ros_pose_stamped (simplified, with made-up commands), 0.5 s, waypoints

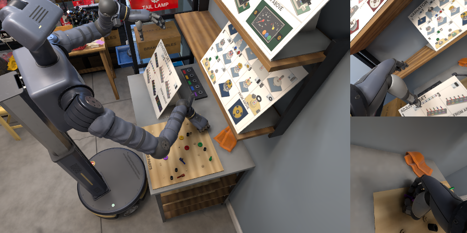R 592 -282 6, 10 5 -99, 50 -87 0, 9, tips 17 30 107, 18 64 108, 6 43 74, -10 40 65, -21 39 59. L 510 45 492, 38 -15 -91, -85 34 -41, 96, tips 15 12 123, 21 -106 124, 4 -106 125, -13 -107 122, -28 -104 102. Base. Camera 74 -769 1082, 33 48 -81, 82 -57 -1
right_pose: {position: {x: 0.5917, y: -0.2817, z: 0.0056}, orientation: {x: -0.964, y: -0.259, z: -0.053, w: 0.014}}
right_gripper: {position: 0.0087}
right_thumb: {thumb_x: 0.0173, thumb_y: 0.0299, thumb_z: 0.1067}
right_index: {index_x: 0.0179, index_y: 0.0639, index_z: 0.1082}
right_middle: {middle_x: 0.0059, middle_y: 0.0432, middle_z: 0.0735}
right_ring: {ring_x: -0.0096, ring_y: 0.0398, ring_z: 0.0648}
right_little: {little_x: -0.0215, little_y: 0.0393, little_z: 0.0590}
left_pose: {position: {x: 0.5101, y: 0.0448, z: 0.4917}, orientation: {x: -0.548, y: 0.810, z: -0.173, w: 0.116}}
left_gripper: {position: 0.0960}
left_thumb: {thumb_x: 0.0150, thumb_y: 0.0120, thumb_z: 0.1231}
left_index: {index_x: 0.0211, index_y: -0.1057, index_z: 0.1242}
left_middle: {middle_x: 0.0040, middle_y: -0.1062, middle_z: 0.1253}
left_ring: {ring_x: -0.0125, ring_y: -0.1069, ring_z: 0.1215}
left_little: {little_x: -0.0281, little_y: -0.1044, little_z: 0.1022}
base: {forward: 0.0000, left: 0.0000, turn_left: 0.000}

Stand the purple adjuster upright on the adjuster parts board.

right_pose: {position: {x: 0.5863, y: -0.2841, z: 0.0083}, orientation: {x: -0.937, y: -0.251, z: 0.236, w: -0.061}}
right_gripper: {position: 0.0086}
right_thumb: {thumb_x: 0.0173, thumb_y: 0.0300, thumb_z: 0.1067}
right_index: {index_x: 0.0179, index_y: 0.0637, index_z: 0.1081}
right_middle: {middle_x: 0.0059, middle_y: 0.0432, middle_z: 0.0745}
right_ring: {ring_x: -0.0096, ring_y: 0.0398, ring_z: 0.0658}
right_little: {little_x: -0.0212, little_y: 0.0393, little_z: 0.0584}
left_pose: {position: {x: 0.5107, y: 0.0453, z: 0.4915}, orientation: {x: -0.548, y: 0.810, z: -0.173, w: 0.115}}
